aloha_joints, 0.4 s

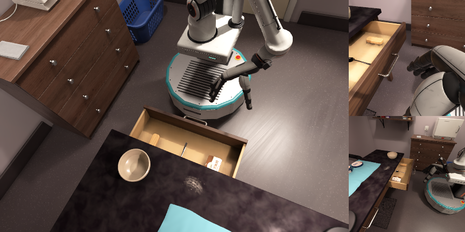R joints -58 16 115 -69 84 160, 472 294 125, 56 10 -82, 4 -99 -10, 136, tips 21 -15 175, 30 149 177, 6 149 178, -18 150 173, -40 147 146. Torso joints 280. Camera 976 387 980, -36 -31 -88, -41 90 -14
[-1.018, 0.281, 2.015, -1.211, 1.459, 2.787, 1.00, 0.021, -0.015, 0.175, 0.030, 0.149, 0.177, 0.006, 0.149, 0.178, -0.018, 0.150, 0.173, -0.040, 0.147, 0.146, 0.280]

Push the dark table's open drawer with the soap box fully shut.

[-0.827, 0.408, 1.975, -1.076, 1.288, 2.609, 1.00, 0.021, -0.015, 0.175, 0.030, 0.148, 0.177, 0.006, 0.149, 0.178, -0.018, 0.150, 0.173, -0.040, 0.147, 0.146, 0.280]
